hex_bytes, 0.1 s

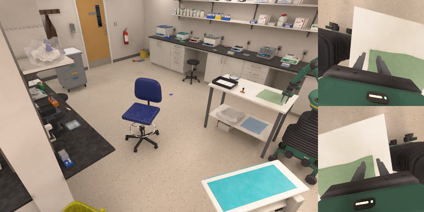R 1818 1210 2222, -3 100 3, 68 4 -73, 39. L 1593 1209 2011, -3 100 3, -68 -4 73, 39. Base. Camera 1261, 0 54 84, 100 0 0

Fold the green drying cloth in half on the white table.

821816881800800800A537F17F2887800800800A53800800800
